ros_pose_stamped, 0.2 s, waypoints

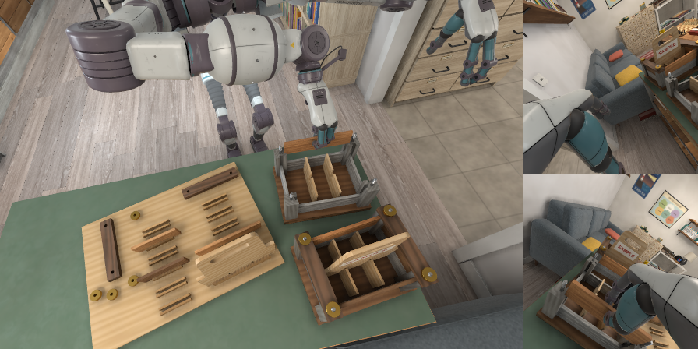R 690 120 917, 5 -4 -100, 99 -14 5, 3, tips 22 46 153, 34 70 154, 9 69 154. L 679 499 1046, 0 1 -100, -100 -1 0, 119, tips 21 14 152, 30 -130 154, 6 -130 154. Camera 1088 -155 1523, -49 11 -86, 34 94 -7
right_pose: {position: {x: 0.6896, y: 0.1198, z: 0.9175}, orientation: {x: 0.756, y: 0.654, z: 0.005, w: 0.030}}
right_gripper: {position: 0.0034}
right_thumb: {thumb_x: 0.0216, thumb_y: 0.0458, thumb_z: 0.1531}
right_index: {index_x: 0.0335, index_y: 0.0702, index_z: 0.1542}
right_middle: {middle_x: 0.0094, middle_y: 0.0688, middle_z: 0.1540}
left_pose: {position: {x: 0.6795, y: 0.4986, z: 1.0457}, orientation: {x: -0.709, y: 0.705, z: 0.001, w: 0.003}}
left_gripper: {position: 0.1190}
left_thumb: {thumb_x: 0.0214, thumb_y: 0.0135, thumb_z: 0.1519}
left_index: {index_x: 0.0299, index_y: -0.1296, index_z: 0.1536}
left_middle: {middle_x: 0.0058, middle_y: -0.1301, middle_z: 0.1545}

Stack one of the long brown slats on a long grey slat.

right_pose: {position: {x: 0.6896, y: 0.1199, z: 0.9163}, orientation: {x: 0.756, y: 0.654, z: 0.005, w: 0.030}}
right_gripper: {position: 0.0000}
right_thumb: {thumb_x: 0.0217, thumb_y: 0.0659, thumb_z: 0.1460}
right_index: {index_x: 0.0316, index_y: 0.0616, index_z: 0.1506}
right_middle: {middle_x: 0.0081, middle_y: 0.0580, middle_z: 0.1489}
left_pose: {position: {x: 0.6795, y: 0.4983, z: 1.0458}, orientation: {x: -0.709, y: 0.705, z: 0.001, w: 0.003}}
